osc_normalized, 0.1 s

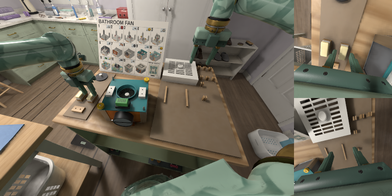R 508 -369 1033, 0 0 -100, -49 -87 0, 60. L 577 150 917, 0 1 -100, -47 -88 -1, 40. Base. Head -17 50. Camera 185 -23 1264, 61 -19 -77, -29 -96 0

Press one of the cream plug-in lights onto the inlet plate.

[0.000, 0.000, 0.000, 0.000, 0.000, 0.000, -0.09, -0.006, -0.004, -0.008, 0.000, 0.000, 0.000, 0.28, 0.000, 0.000, 0.000, 0.000, 0.000]
